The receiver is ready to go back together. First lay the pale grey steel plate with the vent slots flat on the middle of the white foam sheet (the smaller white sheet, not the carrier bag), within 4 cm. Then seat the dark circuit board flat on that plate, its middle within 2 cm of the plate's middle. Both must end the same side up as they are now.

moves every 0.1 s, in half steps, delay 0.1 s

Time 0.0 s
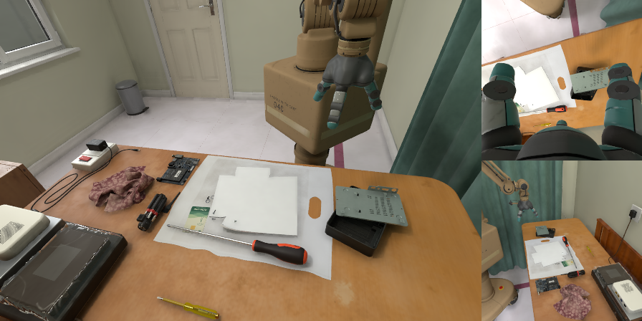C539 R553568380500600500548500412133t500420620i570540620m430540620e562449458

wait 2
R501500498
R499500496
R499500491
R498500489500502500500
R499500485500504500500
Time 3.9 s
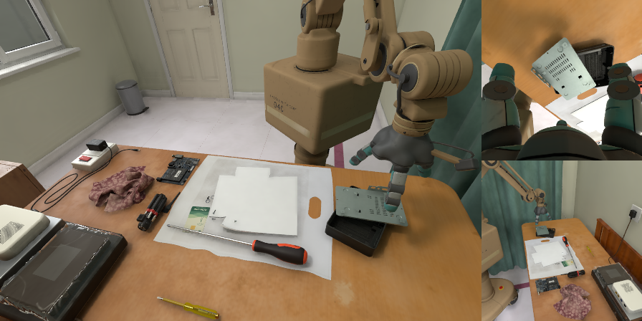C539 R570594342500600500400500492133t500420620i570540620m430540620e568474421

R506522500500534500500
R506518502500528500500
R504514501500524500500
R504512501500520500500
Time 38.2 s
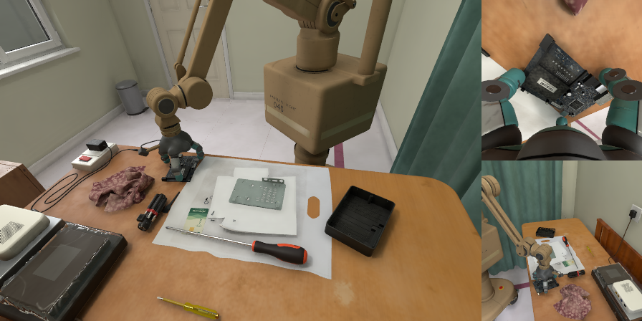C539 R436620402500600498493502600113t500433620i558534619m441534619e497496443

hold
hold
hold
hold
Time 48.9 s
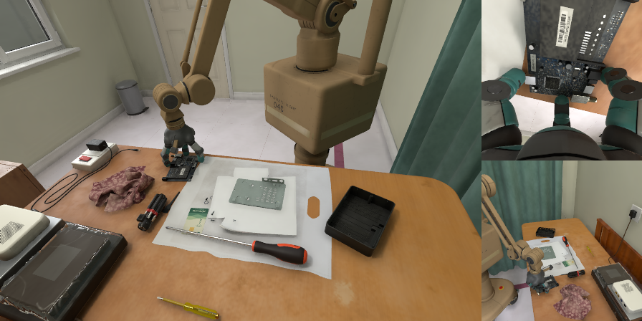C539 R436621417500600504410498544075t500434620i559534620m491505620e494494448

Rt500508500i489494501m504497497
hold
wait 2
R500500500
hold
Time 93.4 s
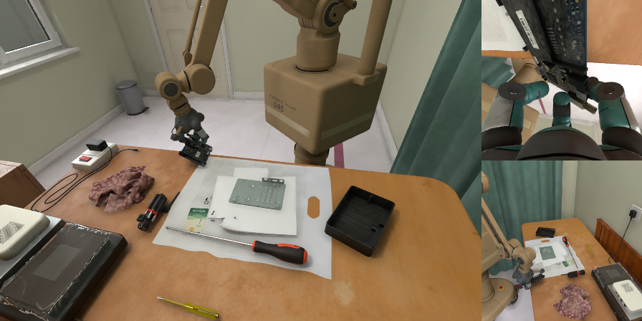C539 R448615432522597512433507574027t500468616i529517618m506496607e494489455

R495506502492510487500
R495506502492510487500
R497508501492510487500
R497508501491508488500t500501500
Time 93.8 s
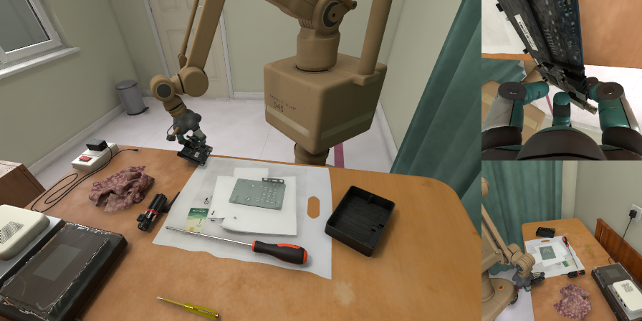C539 R447616433533594504439518578027t500468616i529517618m506496607e491493457

R497508501491508488500
R497508501492510487500
R497508501494510487500i493496497
R497508501493508489500
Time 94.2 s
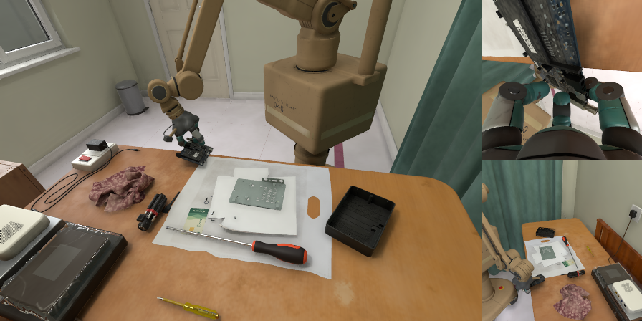C539 R446618433542591496447528580027t500469616i529516617m507496606e488497459

R497506501493508489500
R497504501495508492500
R500504500496506494500t500501500m499501501
R502504501497506497500
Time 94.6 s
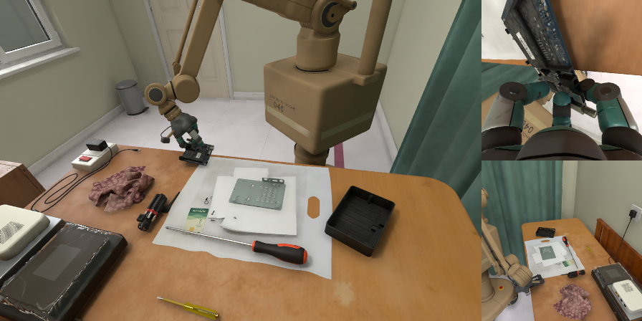C539 R446620433548587490454535582024t500469616i525514616m508495605e485501461

R502502501496506499500m498501502
R500502500
R500500500498502499500
R501500498
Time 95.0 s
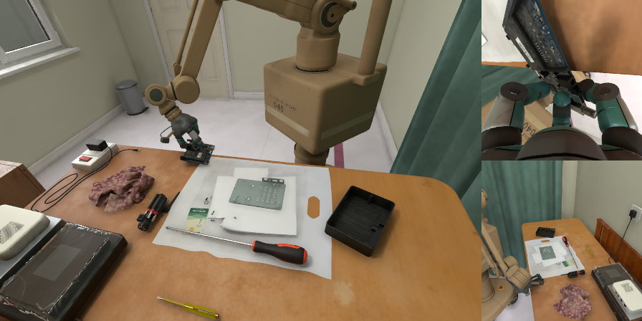C539 R446621433549586486458538582023t500470616i524514616m508496605e484502462

hold
hold
hold
hold
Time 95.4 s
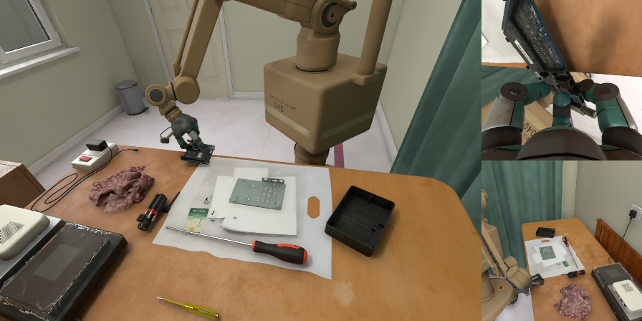C539 R446621432549586485458538583023t500470616i524514616m507496605e484502462

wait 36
R500498500501502498500
R500498500501504498500
R499500497501506498500
R499500497499508497500
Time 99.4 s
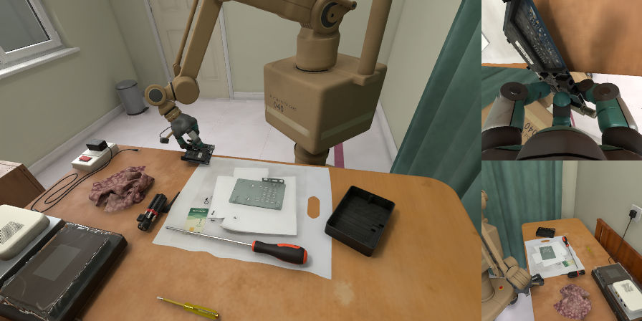C539 R446621432550585485460538584023t500470616i524514616m507496605e484503462

R497500497499510497500
R498500495500514500500
R498500493500516500500
R500500494499516502500
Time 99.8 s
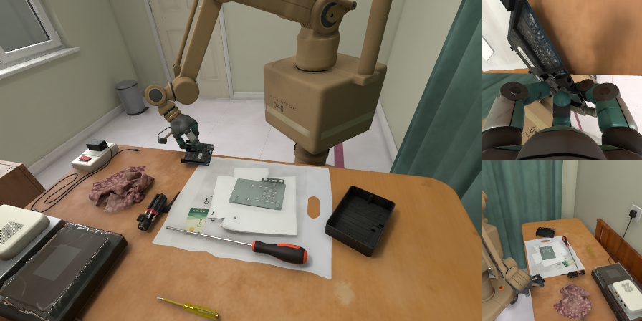C539 R445621431550585480468539587023t500470616i524514616m507496605e484503463

R500500494499516502500
R501500492499518502500t500499500i499500500m498501503
R499500491499518502500
R498500493502516501500
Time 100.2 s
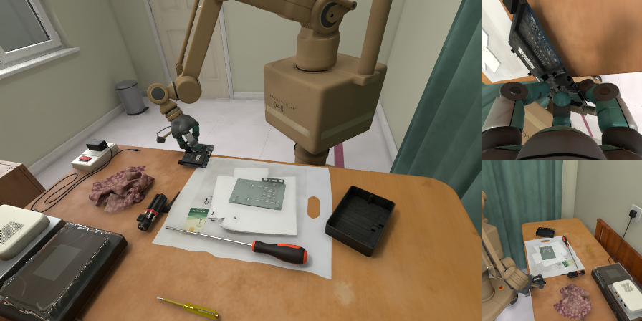C539 R445621430546585474479539590023t500470616i524514616m507496606e484502464

R498500493502516501500i498499499
R498500493499514502500m499501501
R499500496499512502500
R499500496499510502500i497498498
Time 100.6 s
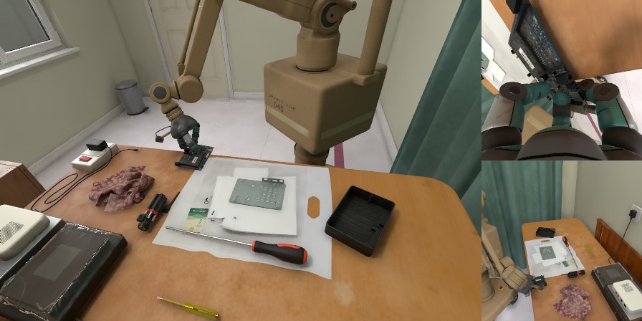C539 R445621428542585470489538592023t500470616i525514617m507496606e484501464

R501500498500508500500t500501500
R501500498500506500500
hold
hold
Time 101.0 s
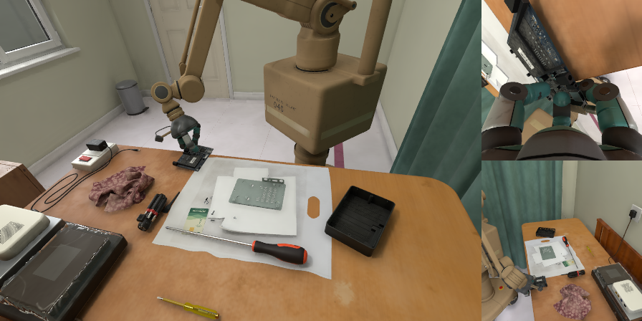C539 R445622427540585467494538592023t500471616i524514616m507496605e484501464

R500498500
Rt500497501i501500500m496502504
Rt500494502i504502501m494504507
Rt500495502i503502501m494503506
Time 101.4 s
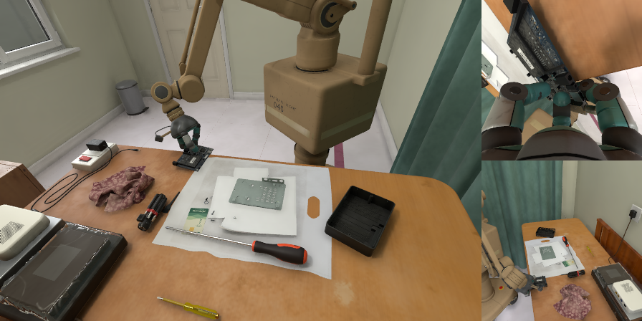C539 R444621427540585467494538592023t500470616i525514617m507496606e484501464

Rt500498501i501500500m497502504
Rt500499501i500500499m498501503
Ri501500500
Rm498501502
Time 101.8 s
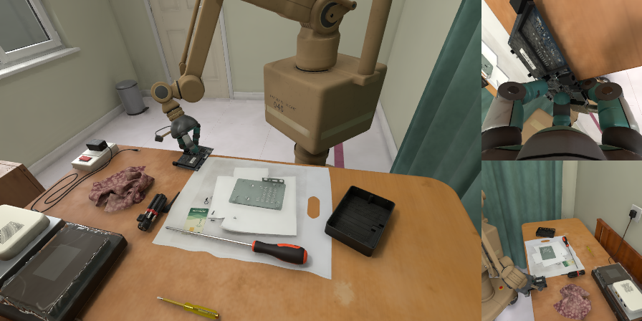C539 R444621427540585467494538592026t500466618i528516618m503498610e484501464

Ri499500500
hold
hold
hold
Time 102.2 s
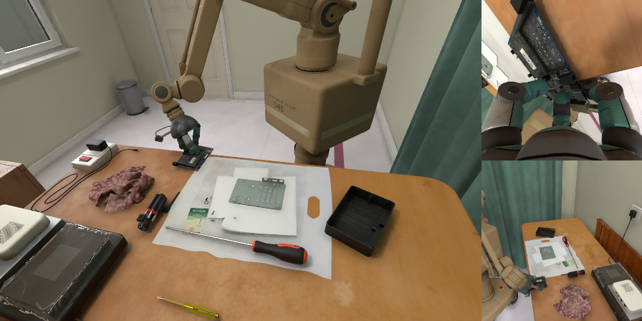C539 R444621427540585467494538592026t500466619i529517618m503498611e484501464

hold
hold
hold
hold
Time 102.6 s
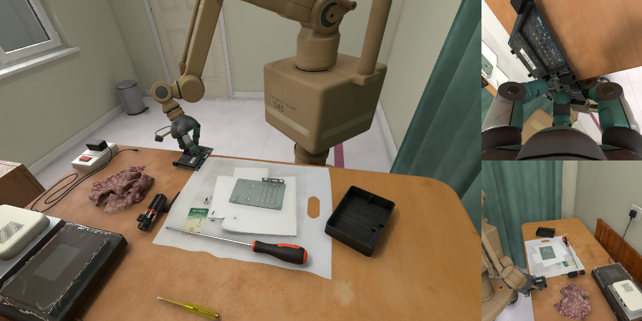C539 R444621427540585467494538592026t500466619i529516618m503498611e484501464

hold
hold
hold
hold
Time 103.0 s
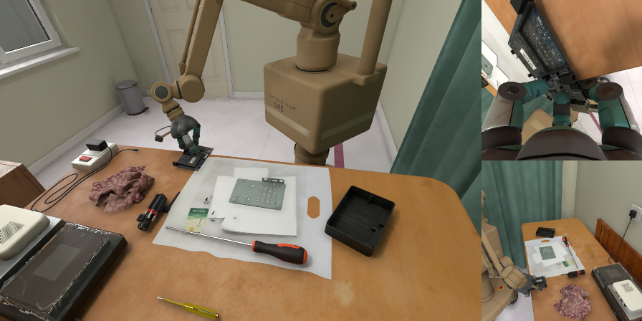C539 R444621427540585467494538592026t500466619i529516618m503498611e484501464

hold
hold
hold
hold
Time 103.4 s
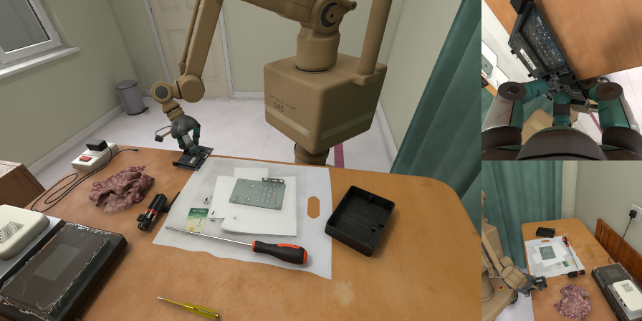C539 R444621427540585467494538592026t500466619i529516618m503498611e484501464

hold
hold
hold
hold
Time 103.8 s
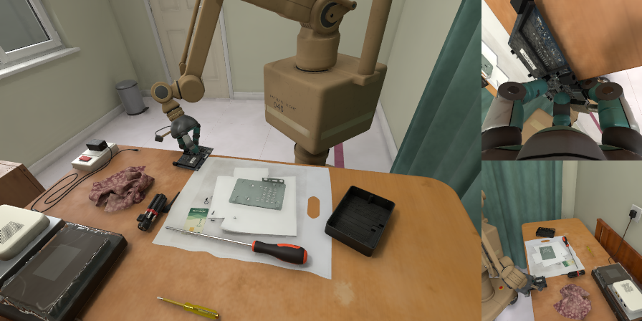C539 R444621427540585467494538592026t500466619i529516618m503498611e484501464

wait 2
R501500503500498500500
R501500504500496500500
R502500507500494500500
R502500507500494500500
R503498510500492500500
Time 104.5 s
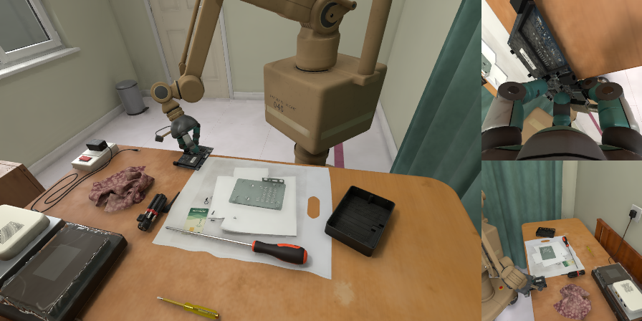C539 R445622428541585468491538592026t500466619i529516618m503498611e484501464

R503498510500492500500t500501499i497499499m500500499
R504498508501494503500t500502499m501499499
R502498507501494503500t500500499i499499500m499500501
R502498505500494500500t500499500m498501502
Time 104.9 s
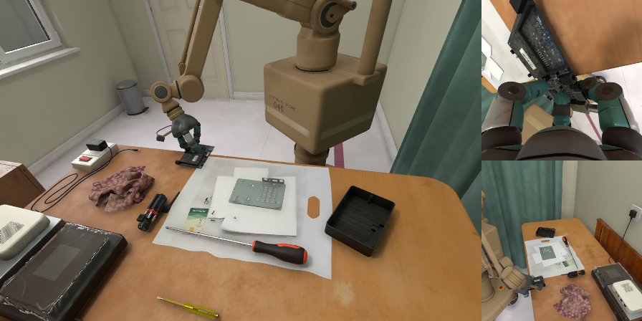C539 R445621430542586471487538591026t500467618i528516618m504498610e484501465

R502500505500494500500
hold
R501500503500498500500i499499499
Rt500501500i498499499m500500499
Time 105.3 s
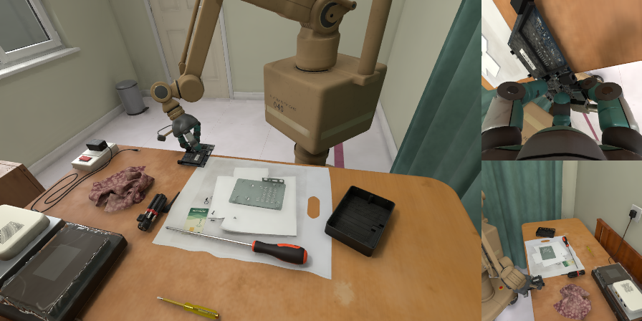C539 R445621431543586472483538591026t500466618i528516618m503498610e484501465

Rt500502499i496498497m501499498
Rt500501500i498499499m499500500
Rt500501500i498499499m499501501
Rt500499500i499500500m496503504
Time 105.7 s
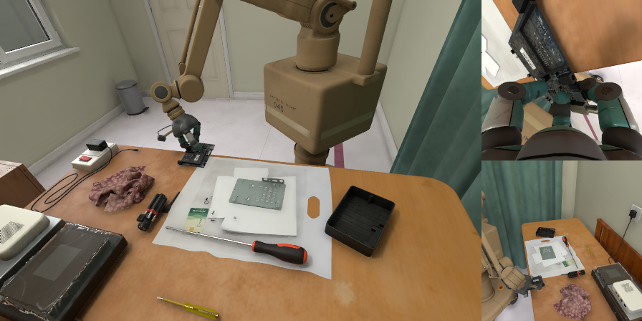C539 R446622431544586472483538591026t500467617i527515617m506497607e484501465

R500498500500502500500t500488504i510506504m479512515
R500496500500504500500t500470505i527516505m456525520
R501492498500508500500t500464502i533519502m436537512
R501490498500510500500t500469498i533519497m440535501
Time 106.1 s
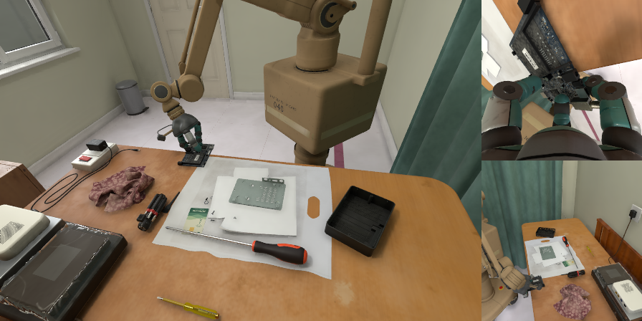C539 R445621431543586472485538591053t500450623i540523622m487507622e484501465

R499492497500510500500i521512496m459524494
R499494497500508500500i510506497m476514492
R499494497500506500500i503502499
R501496498500504500500t500499500m495503498
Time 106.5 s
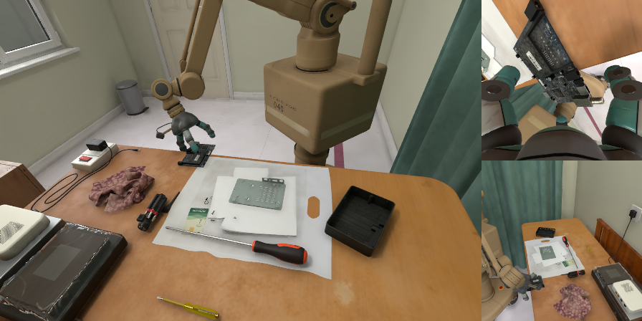C539 R445620430541586469491538592125t500426620i565537619m439535621e485499465

hold
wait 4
Rt500498500i502501500m497502500
R500498500502500501500t500496500i503502500
R500500500504498501500t500497500i502501500m497502500
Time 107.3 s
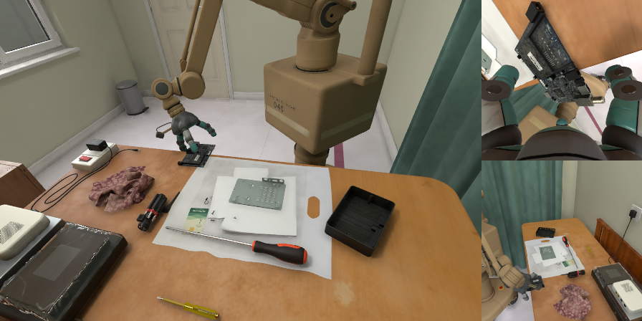C539 R445619430541586468492538592130t500425620i566538619m434538620e485498466

R502500501503494503500
R504500501505492504500
R504500501508492503500
R504502501509490503500
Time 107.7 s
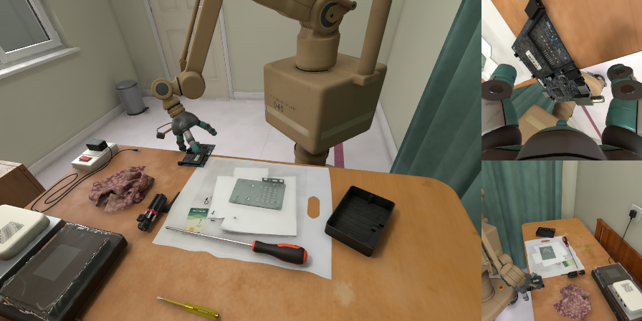C539 R446619430540588473487534593133t500422620i567539619m432539620e485498465

R504500501511486506500
R504498499512484507500
R506500502515484505500
R506500502515482505500
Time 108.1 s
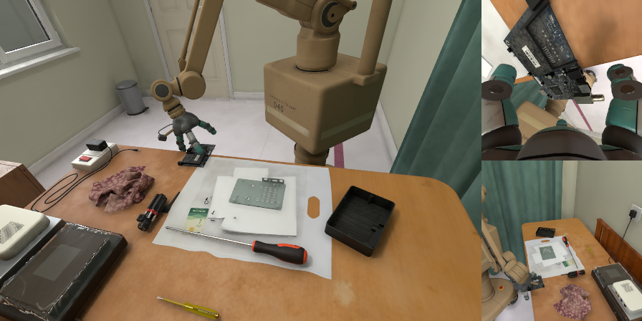C539 R446620431539591485476526594133t500422620i567539619m432539620e487497462

R506496502516480508500
R507492505516480508500
R507492505517482506500
R505492504517482506500
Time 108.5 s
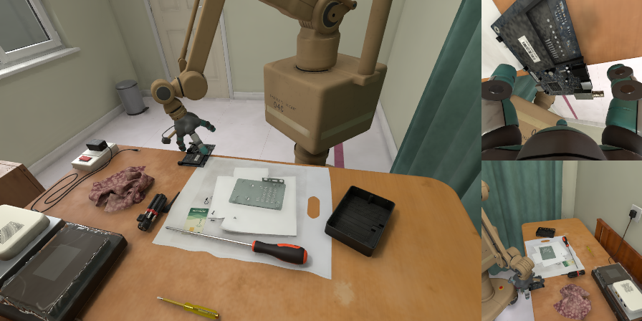C539 R448619432535594501462513592133t500422620i567539619m432539620e489495458

R505492504519480507500
R506492506519480507500
R506492506519480507500
R506494506517480506500
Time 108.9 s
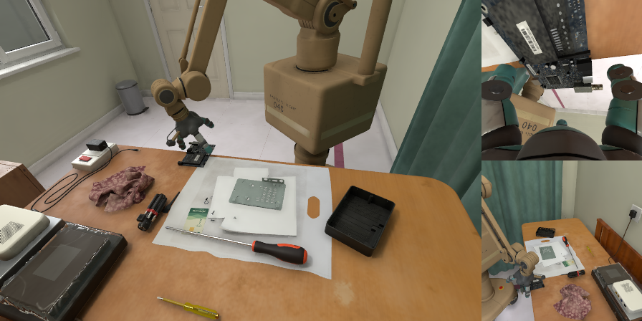C539 R449617433529594518449499586133t500422620i567539619m432539620e492494453

R507498505518480504500
R506502506518482504500
R504506506517482506500
R504510508515484505500
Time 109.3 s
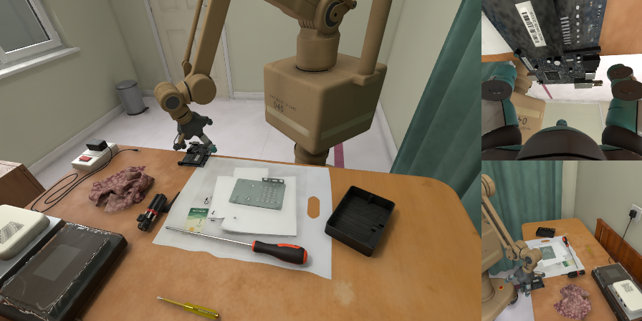C539 R450617434522592534438487577133t500422620i567539619m432539620e494494449

R504512506512486502500
R502512505510490502500
R502512505509490503500
R503510503508492503500
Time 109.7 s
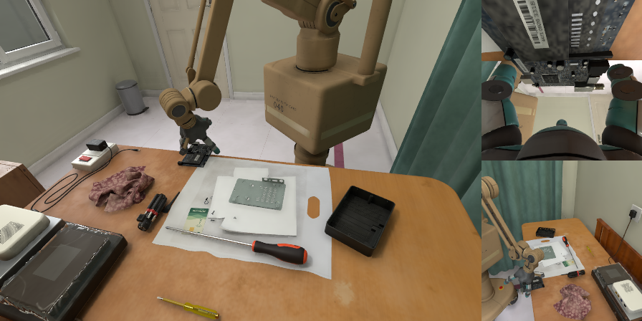C539 R450620436516589543431479569133t500422620i567539619m432539620e495496446

R503508503506494502500
R503506503504496501500
hold
hold
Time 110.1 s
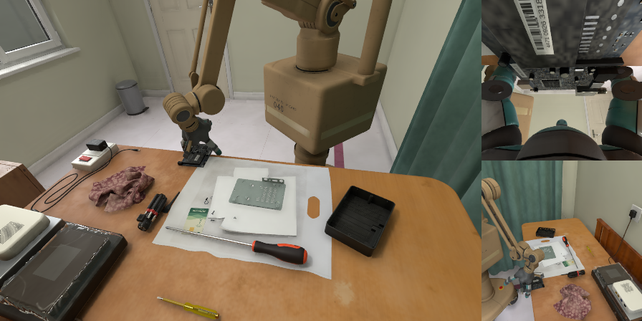C539 R451622436513587547428475565133t500422620i567539619m432539620e495498444

hold
Rt500504500i496498500m503498500
R500500500503500499500t500505500i495497500m504498500
R499500497t500505500i495497500m504498500
R498500495t500504500i496497500m503498500
R499500496t500505500i495497500m503498500
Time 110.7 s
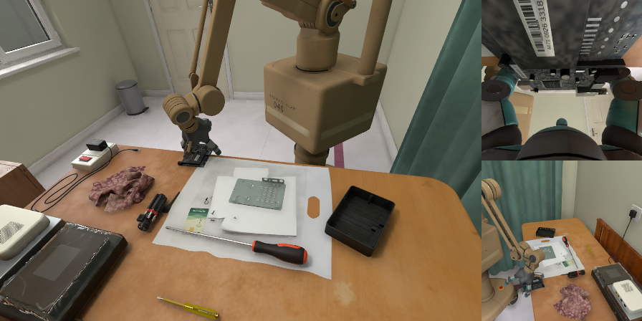C539 R451622436514587548428475565125t500427620i563536619m436537620e495499443

R499500496502500501500i495497500m503498500
Rt500504500i495497500m503498500
R499500497503500499500t500504500i495497500m503498500
R501500498t500504500i495497500m503498499
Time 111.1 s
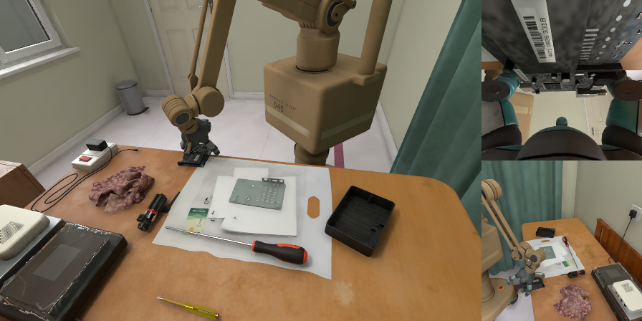C539 R451622435513586549428474565115t500432620i558533619m440535620e495500443

R501500498t500500499i495497500m503498499
R501498498t500499500i500500501m503498500
Ri501501500m504498500
Rm505497500
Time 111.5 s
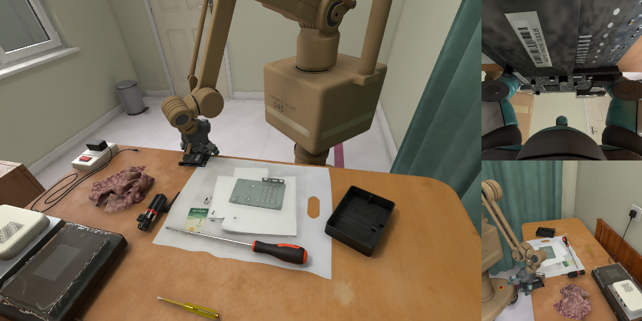C539 R450622435514586550428474565109t500433619i554531619m443533619e495500442

hold
Rm504498500
Rm505497500
hold
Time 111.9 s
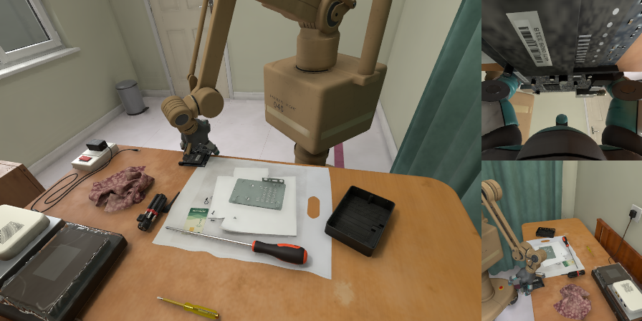C539 R451622435514586550428474565107t500432620i555532619m448530619e495500442

Rm504497500
Rm504497500
Rm504497500
Rm504497500
Rm504497500
Rm504497500
Rm504498500
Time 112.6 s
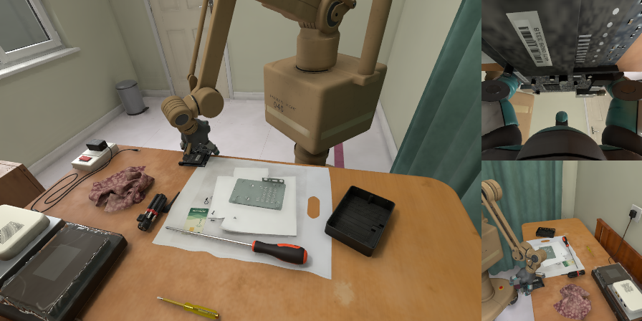C539 R451622435514586550428474565101t500432620i555532619m456525620e495500442

Rm504498500
Rm504498500
Rm504498500
Rm504497500
Rm504497500
Rm504497500
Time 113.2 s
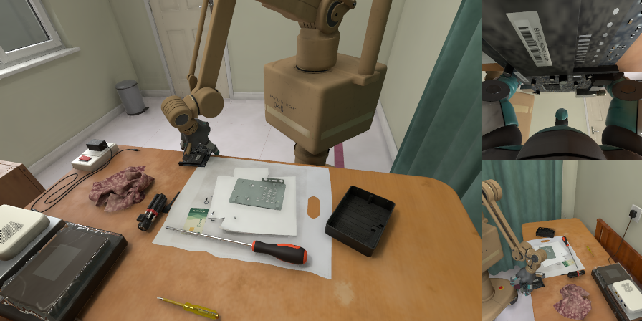C539 R451622435514586550428474565096t500432620i555532619m462522620e495500442

Rm504498500
Rm504497500
Rm504497500
Rm504497500
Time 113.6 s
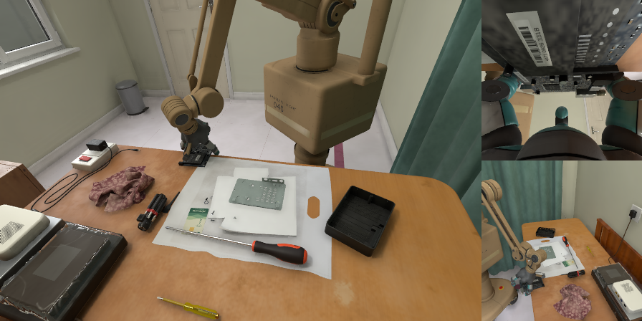C539 R451622435514586550428474565093t500432620i555532619m466519620e495500442

Rm504497500
Rm504497500
Rm504497500
Rm505497500
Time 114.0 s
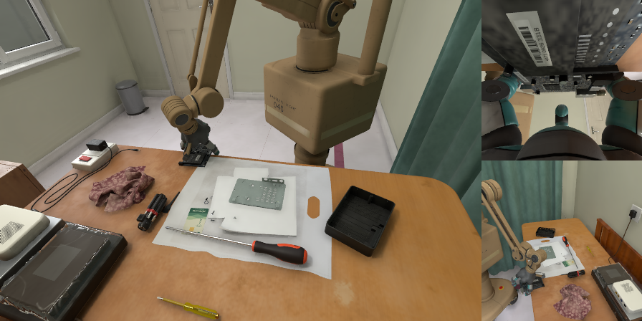C539 R451622435514586550428474565089t500432620i555532619m471517620e495500442

Rm505497500
Rm505497500
Rm505497500
Rm505497500
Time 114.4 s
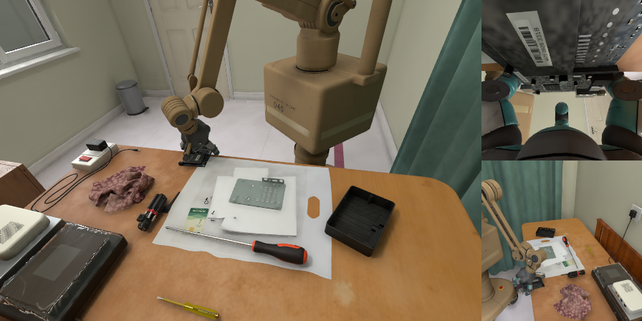C539 R451622435514586550428474565085t500432620i555532619m476514620e495500442

Rm505497500
Rm506497501
Rm507496502
Rm507496501
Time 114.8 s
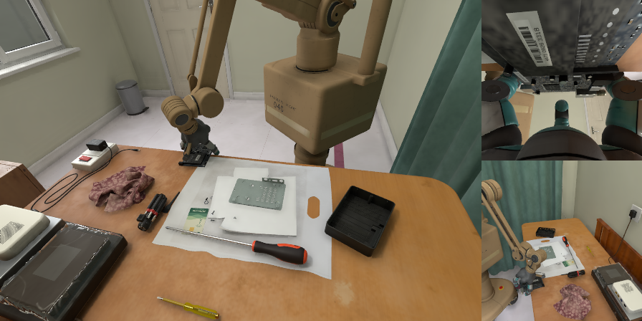C539 R451622435514586550428474565082t500432620i555532619m481511621e495500442

Rm507496500
hold
hold
Rm503498498
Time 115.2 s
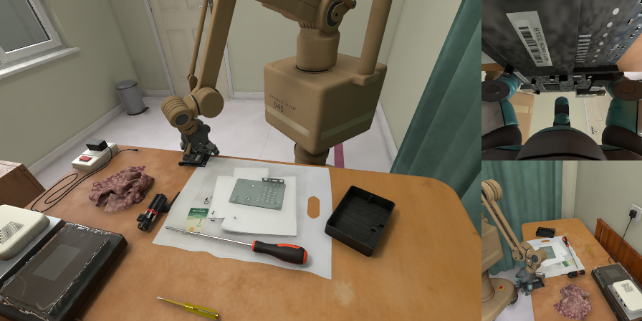C539 R451622435514586550428474565077t500432620i555532619m486508622e495500442

hold
Rm502499499
Rm503498498
Rt500501500i498499500
Rt500505500i493496500m505497496
Rt500503500i497498500m501499499
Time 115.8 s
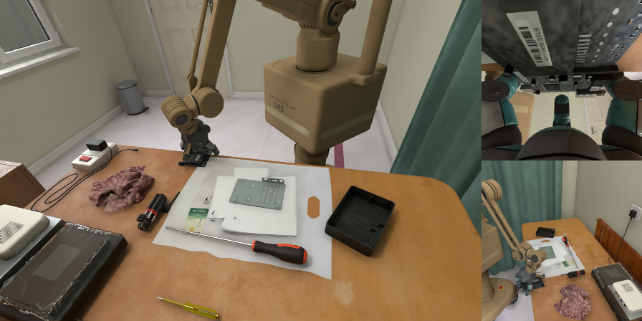C539 R451622435514586550428474565072t500433620i555532619m493504618e495500442

Rt500501500
Rt500503501i496498501m502499499
Rt500506501i491495501m506497496
Rt500508501i489494501m508495494
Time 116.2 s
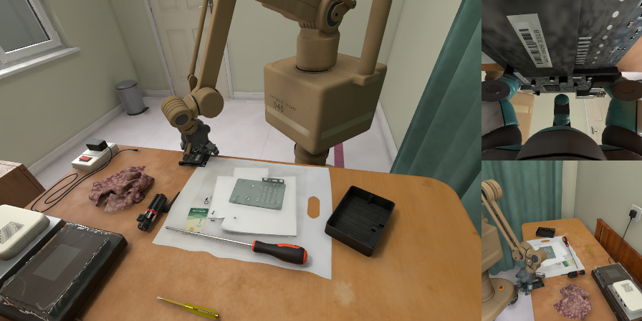C539 R451622435514586550428474565067t500435620i553530619m495503617e495500442

Ri490494500
Rt500510500i489494499m506497495
hold
Rt500509500i491494499m502499498
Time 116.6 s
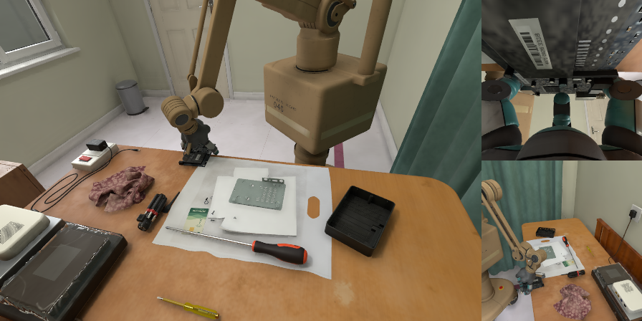C539 R451622435514586550428474565061t500437620i550529620m502499611e495500442

hold
R500498500m500499500
R501494498i491494500m498501502
R501492498
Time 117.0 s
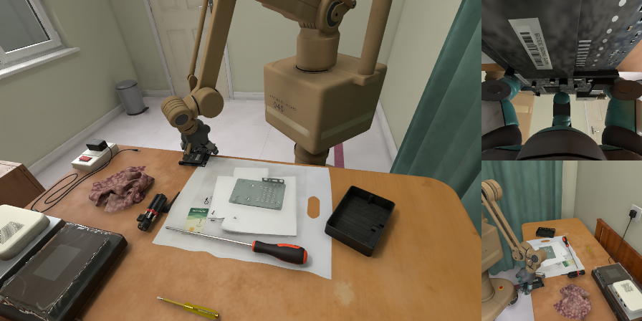C539 R450622434514586550428474565062t500437620i550529619m504498610e495500442

R499492496
R498490495
R499488496
R499488496
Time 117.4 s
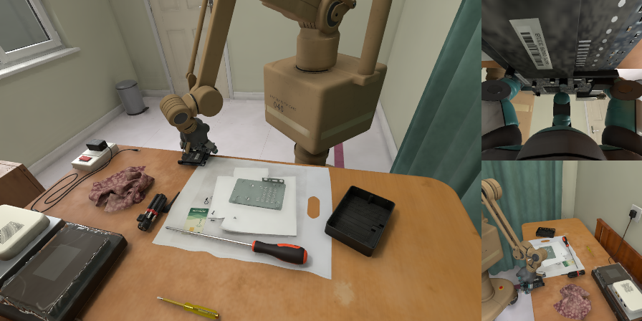C539 R450620434514586550428474565062t500437620i550529619m503498610e496499442

R499490496
R499492497i491493500m498501502
Ri491493500
R502496501i491493500
